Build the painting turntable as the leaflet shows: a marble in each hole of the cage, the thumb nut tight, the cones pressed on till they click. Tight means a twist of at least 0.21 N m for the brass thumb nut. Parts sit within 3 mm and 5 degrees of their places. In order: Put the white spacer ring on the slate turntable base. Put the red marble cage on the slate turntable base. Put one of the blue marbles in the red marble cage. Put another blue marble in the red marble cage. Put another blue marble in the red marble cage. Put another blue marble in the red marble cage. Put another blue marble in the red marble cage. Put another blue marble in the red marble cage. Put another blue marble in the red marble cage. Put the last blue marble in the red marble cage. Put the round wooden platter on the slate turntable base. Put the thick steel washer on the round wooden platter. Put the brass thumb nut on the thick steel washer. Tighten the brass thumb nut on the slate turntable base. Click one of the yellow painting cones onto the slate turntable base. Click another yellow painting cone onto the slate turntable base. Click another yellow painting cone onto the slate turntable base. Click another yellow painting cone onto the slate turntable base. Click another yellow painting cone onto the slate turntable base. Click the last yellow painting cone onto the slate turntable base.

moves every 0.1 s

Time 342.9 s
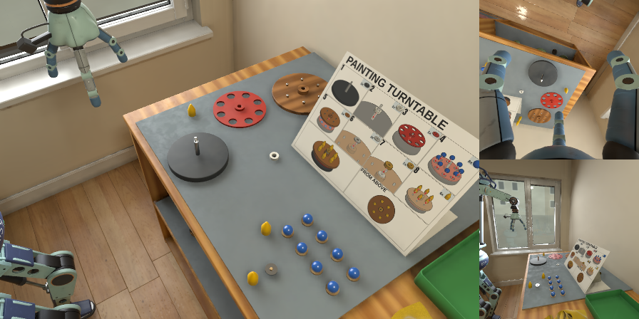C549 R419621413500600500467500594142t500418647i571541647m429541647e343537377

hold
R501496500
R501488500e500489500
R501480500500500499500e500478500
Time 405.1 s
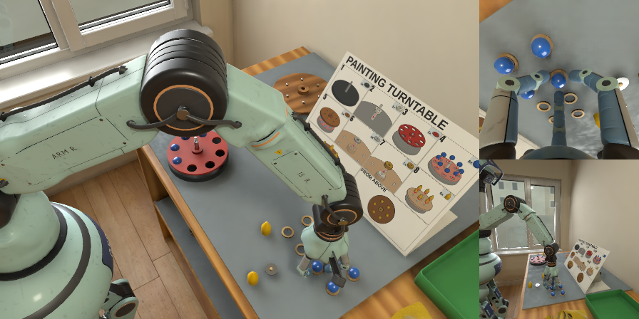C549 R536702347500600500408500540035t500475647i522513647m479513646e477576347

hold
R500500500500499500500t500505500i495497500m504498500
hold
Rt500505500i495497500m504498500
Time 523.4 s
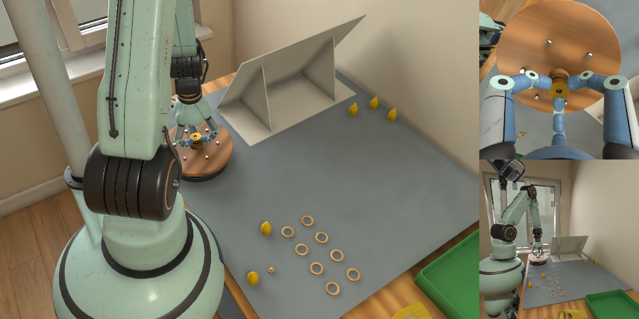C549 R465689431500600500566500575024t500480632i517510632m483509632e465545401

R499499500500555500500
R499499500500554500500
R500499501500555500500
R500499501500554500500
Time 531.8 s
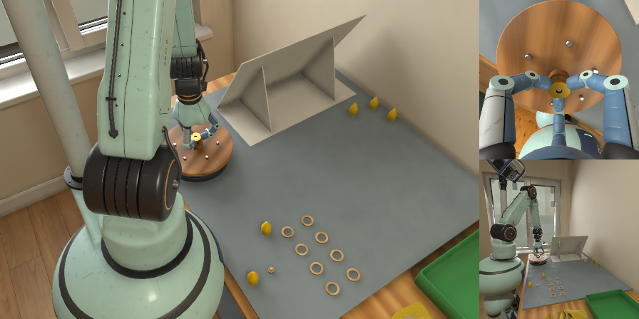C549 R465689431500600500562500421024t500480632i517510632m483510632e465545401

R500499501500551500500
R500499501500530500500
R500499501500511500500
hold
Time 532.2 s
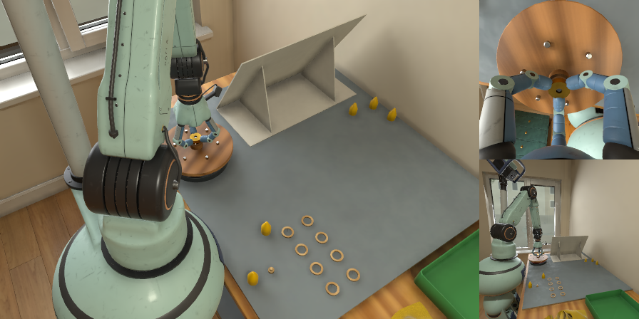C549 R465689431500600500528500404024t500480632i517510632m483510632e465545401

hold
Rt500507496i489494494m510494494
R500499501500498500500t500499500i499500500m501500500
Rt500498500i501501500m499501500
R500499501500498500500t500496500i503501500m497502500
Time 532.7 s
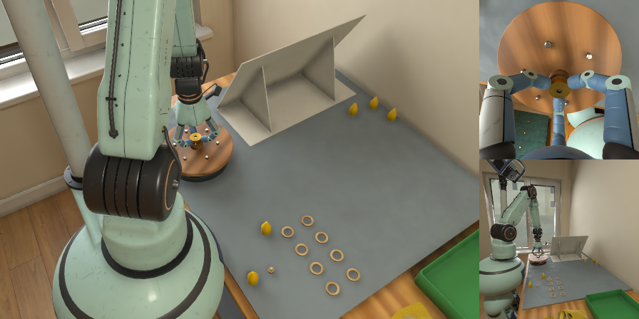C549 R465689431500600500529500404028t500478632i519511633m481511633e465545401

Rt500493500i506503499m494503499
R500500500500496500500i506503499m494504499
R500500499500478500500i504503500m496502500
R500500499500457500500
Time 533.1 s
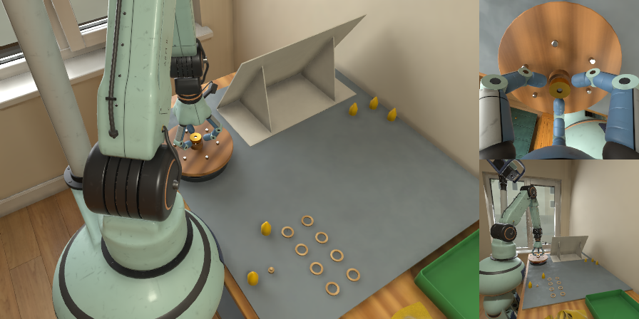C549 R465689431500600500551500414041t500472632i525514632m475514632e465545401

R500500500500448500500i500500501
R500500500500447500500
R500500500500447500500
R501500500500447500500
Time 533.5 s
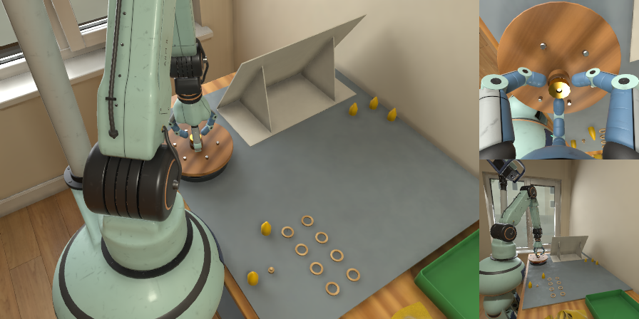C549 R465689431500600500597500477041t500471632i525514633m475514632e465545401

R501501500500446500500
R500501500500446500500
R500500500500447500500
R500500500500447500500
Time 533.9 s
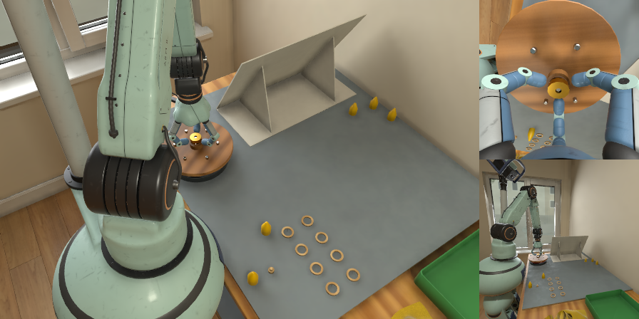C549 R465689431500600500589500546041t500471632i525514633m475514632e465545401

R500500500500446500500
R500500500500446500500
R500500500500447500500
R499500500500446500500
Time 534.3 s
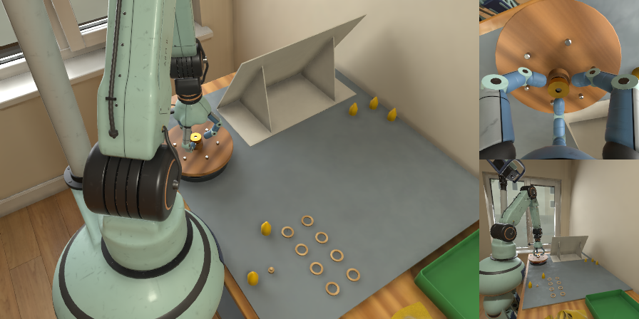C549 R465689431500600500527500596041t500471632i525514633m475514632e465545401

R500500500500447500500
R500500500500447500500
R500500500500446500500
R500500500500451500500
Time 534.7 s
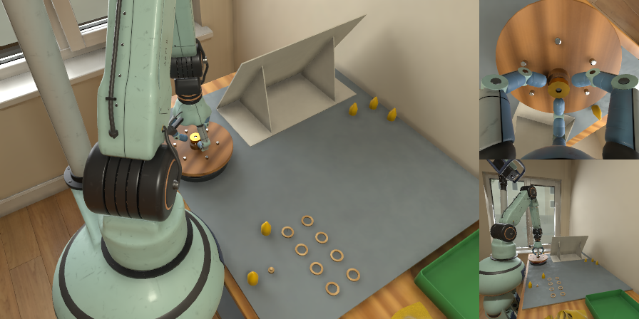C549 R465689431500600500449500586041t500471632i525514633m475514632e465545401

R500500500500469500500
hold
hold
R500500500500500500500t500505501i495498500m504498501
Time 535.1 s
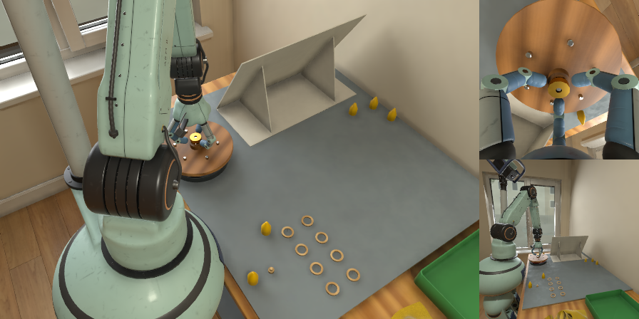C549 R465689431500600500428500569041t500471632i525514633m475514632e465545401

hold
Rt500504500i495497500m505498500
Rt500503500i496497500m505497500
Rt500503500i496497500m505497500
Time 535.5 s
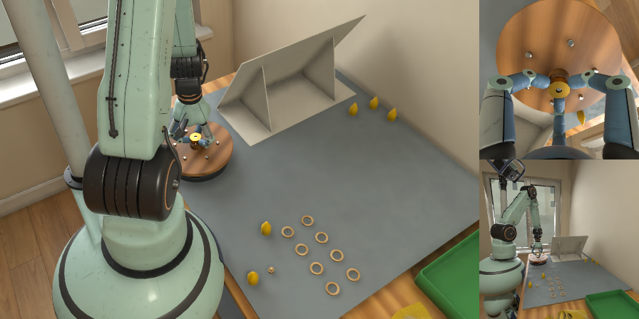C549 R465689431500600500427500569029t500477633i519511633m481511633e465545401

Rt500503500i499500500m505497500
R500500500500504500500t500499499i499499499m501499499
R500500500500522500500t500505496i491494494m509495494
R500500500500541500500t500510494i484491489m514492489
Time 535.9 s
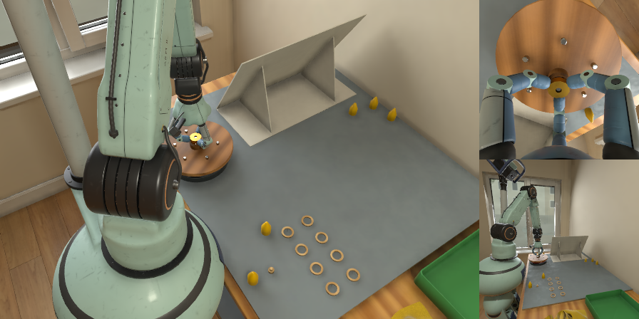C549 R465689431500600500438500579027t500478632i519510633m483510633e465545401

R501500500500549500500t500511493i483491488m516491488
R501500499500551500500t500512493i482491487m517490487
R500499499500551500500t500513492i480490485m518489486
R500499500500550500500t500513492i480489485m519488485
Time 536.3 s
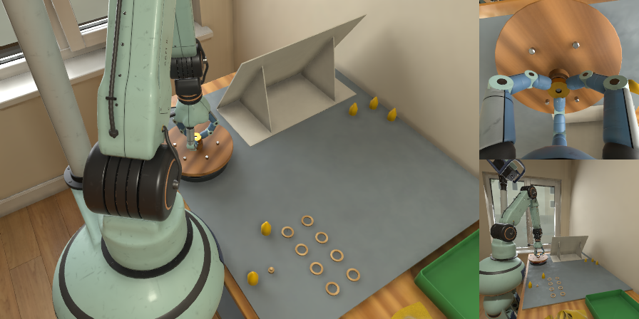C549 R465689431500600500518500598024t500479631i517510632m484510632e465545401

R500499500500550500500
R500499500500552501500
R500499500500552501500
R500499500500552500500
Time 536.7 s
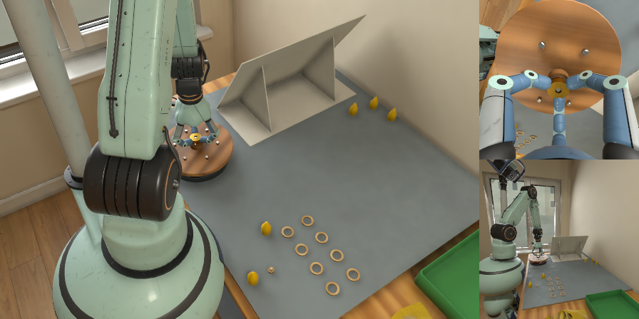C549 R465689431499600500582501557024t500479631i517509632m483509632e465545401

R499499500500551499500
R499499500500548500500
R499499501500537500500
R499498501500523500500
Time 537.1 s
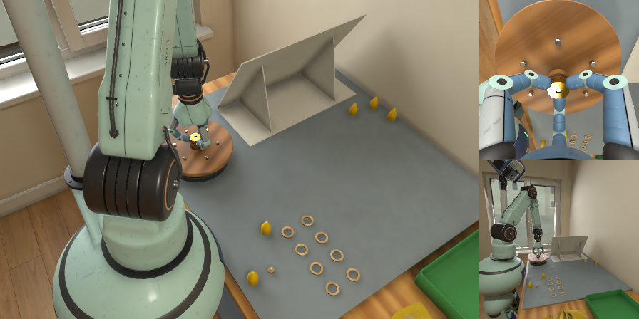C549 R465690431500600500600500499024t500479631i517509632m484510632e465545401

R499499501500518500500
R499499501500517500500
R500499501500516500500
R500499501500516500500
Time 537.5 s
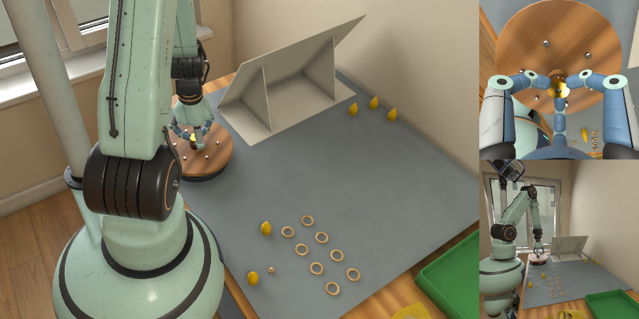C549 R465690431499600500597501474024t500479631i518508632m484511632e465545401

R499499501500517500500i479491485m517486485
R500499501500517499500
R500499501500517499500
R500499501500516500500
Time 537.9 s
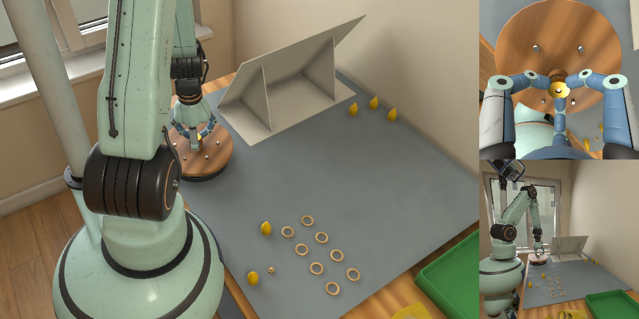C549 R465690431500600500587500451024t500479631i518508632m485511632e465545401

R500499501500510500500
Ri478493485m516485485
hold
hold
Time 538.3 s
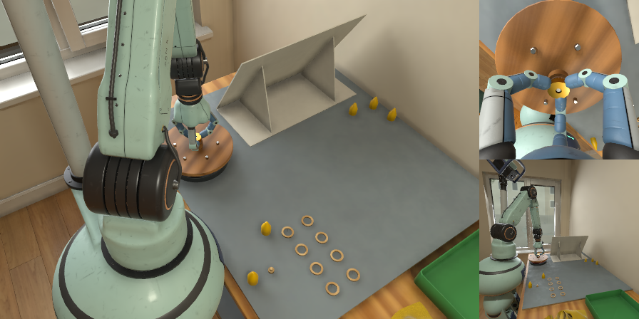C549 R465690431500600500585500447024t500479631i518507632m485512632e465545401

R500499501500507500500
R500499501500514500500i477494485m516483485
R499499501500517500500
R499499500500516500500i478496485m515481484
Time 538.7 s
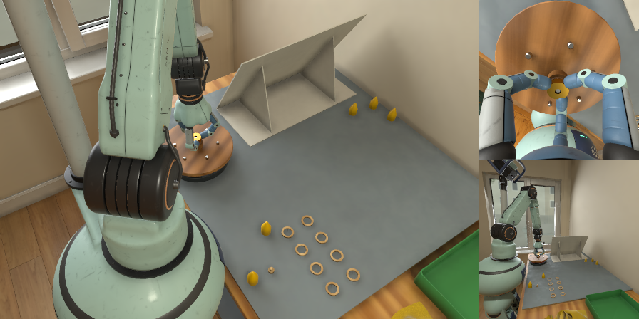C549 R465690431500600500573500431024t500479631i517506632m485514632e465545401

R498499501500510500500
R498499501
Ri479495486m514478484
hold
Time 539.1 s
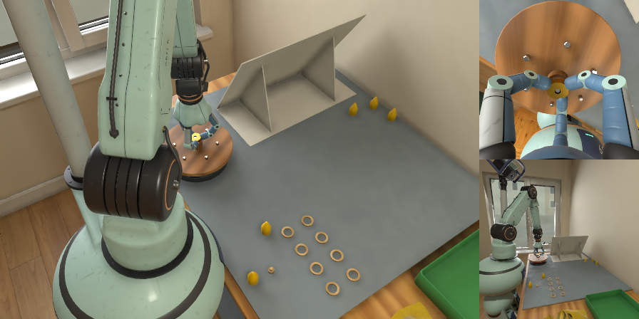C549 R465690431500600500569500428023t500479631i516508631m485514632e465545401

hold
Rt500509495i487495492m511485490
Rt500502499i496499498m503496498
Rt500498500i501500500m499500500
Rt500497500i502501500m497501500
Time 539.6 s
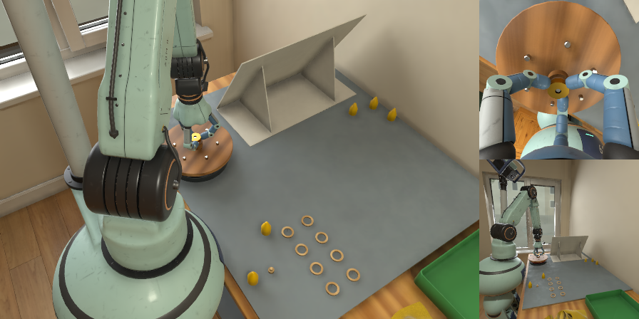C549 R465689431500600500569500427027t500477632i518509632m485516633e465545401

Rt500494500i506504500m493502500
Rt500493501i507505500m491501500
Rt500496501i507505501m491499500
Ri503502500m496498500
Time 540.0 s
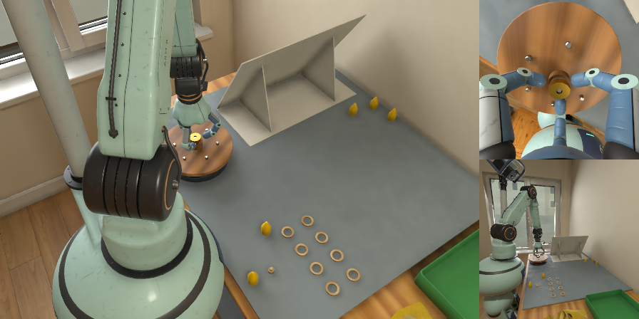C549 R465689431500600500569500427042t500471633i525514632m475516633e465545401

hold
Rt500501500
hold
Rm500499500
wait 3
R500501500
R500502500
hold
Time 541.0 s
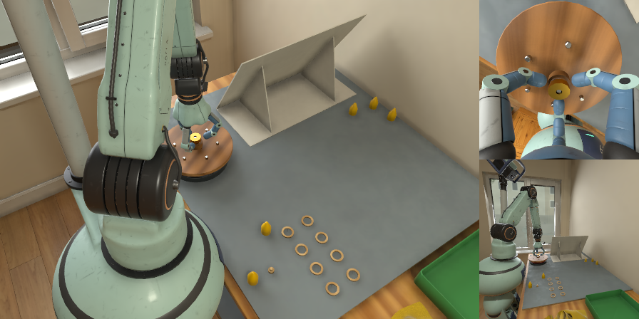C549 R465690431500600500569500427041t500472633i525514632m475514633e465545402

hold
Rt500502500i498500501m502499500
Rt500505500i496498500m504498500
Ri496498500m504498500
Rt500504500i496497500m504498500
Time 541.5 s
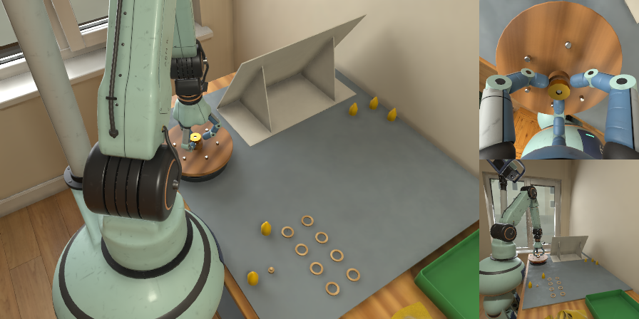C549 R465690431500600500569500427036t500475633i523513632m477513633e465545402

Rt500503500i496498500m504498500
Rt500503500i496498500m504498500
Rt500503500i496498500m500500499
Rt500499499i499500499m501499499
Rt500505496i492495494m510494494
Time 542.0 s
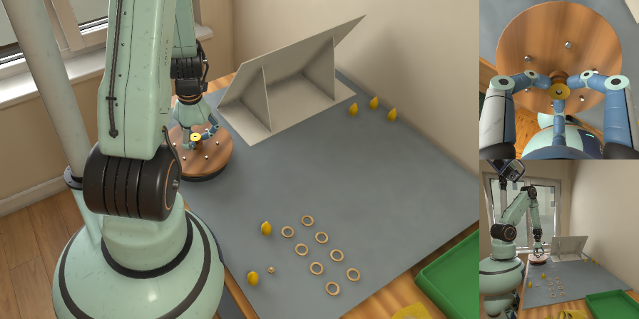C549 R465690431500600500569500427028t500479633i518511633m480512633e465545402

Rt500510494i486492490m516491490
Rt500510494
R500499500500504500500t500509495
R500499500500510500500
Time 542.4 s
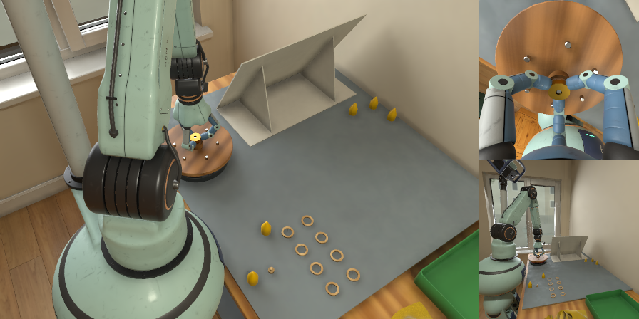C549 R465690431500600500568500427024t500480631i517510631m482510632e465545402

R500499501500513500500
R500499501500514500500t500510494i485493490m515490490
R500498501500514500500t500511493i482492488m516488488
R500498501500514500500t500513492i480492486m517486486
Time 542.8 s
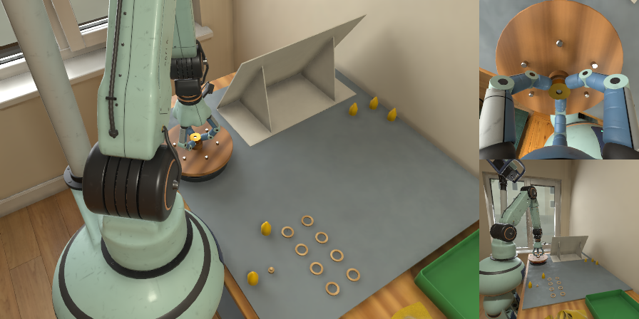C549 R464690431500600500551500414024t500480632i519507631m484513632e465545402

R501499501500510500500i479493486
Rm515484486
Ri479495486
hold
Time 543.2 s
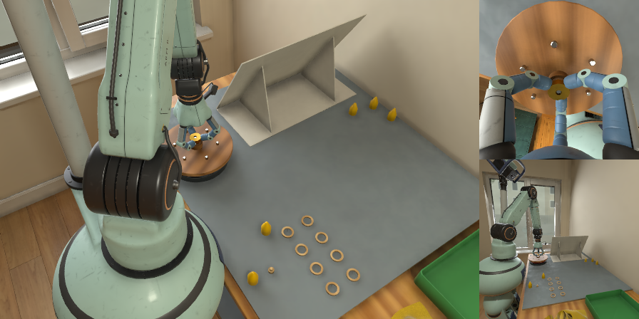C549 R465690431500600500544500410024t500480632i518506631m484513632e465545402

Rt500512492i483494488m516487487
R499498500t500506497i491498495m507492495
Rt500499500i500500501m501500500
Rt500497500i502501500m498501500
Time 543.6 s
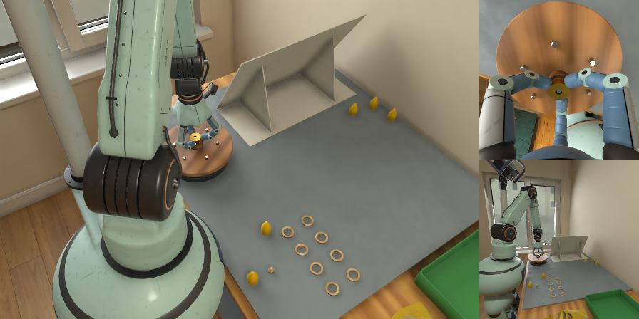C549 R465690431500600500543500410027t500479632i519506632m483515633e465545402

Rt500495500i503502499m497501499
Rt500493500i506506499m493501499
R500500500i506507500m492500500
Ri503505501m495499501
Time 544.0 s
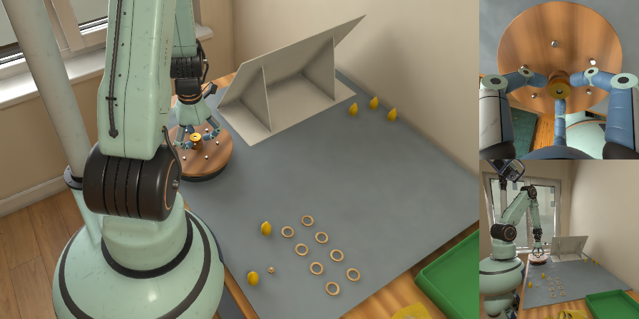C549 R465689431500600500543500410039t500472632i524511632m477516632e465545401

hold
hold
hold
Ri499501500
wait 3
R500499501
hold
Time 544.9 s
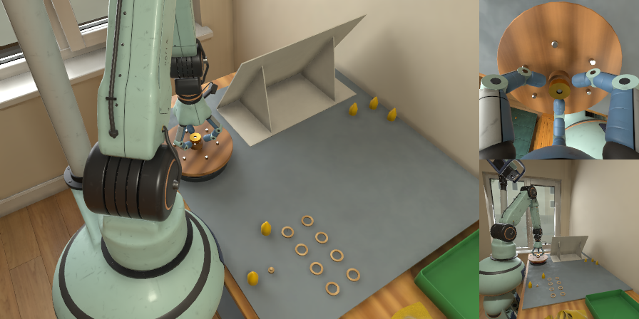C549 R465689431500600500543500410041t500471632i524515632m475515633e465545401

hold
R500493500500497500500
R500488500500493500500
R500490499500489500500
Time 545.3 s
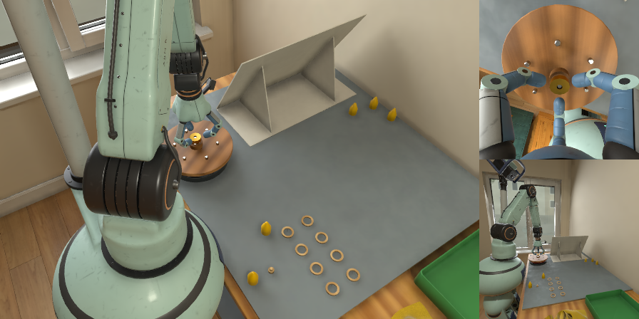C549 R465686431500600500550500413041t500471632i524515632m475515633e465543399

R500495499500485500500
R500497500500483500500
R500497500500483500500
R500497500500483500500
